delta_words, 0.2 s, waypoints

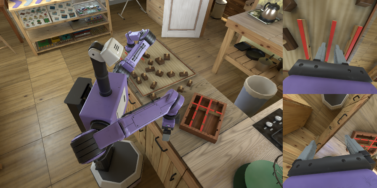R 115 729 421, 0 100 0, 16 0 99, 94. L -93 989 1320, 0 100 0, -87 0 -48, 30. Base. Camera 1067, 0 75 66, 100 0 0

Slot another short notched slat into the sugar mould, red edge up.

R right 0 L down 6
